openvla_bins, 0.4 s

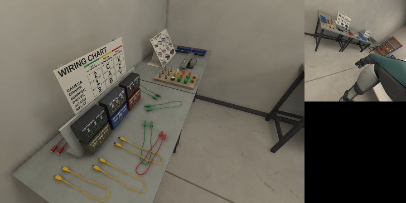R 818 164 142, 0 75 66, 99 -11 13, 96, tips 15 -12 123, 21 106 124, 4 106 125. Base. Head 46 41. Camera 710, 0 -75 -66

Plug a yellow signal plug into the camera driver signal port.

128 127 129 128 128 128 255 128 128 128 128 128 128 128 128 128 91 129 113 128 128
